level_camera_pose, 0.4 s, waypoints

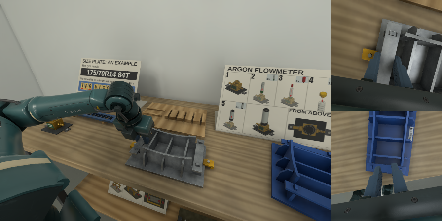R 378 191 166, 11 93 35, 95 0 -31, 20. L -85 316 365, 12 93 35, 95 -1 -31, 25. Base. Head 34 28. Camera 366, 0 48 88, 100 0 0
R595548291511593535595500469020 L479579341512593535595499469025 B500500500 E500500

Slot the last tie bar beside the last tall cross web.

L479581341512593535595499469000
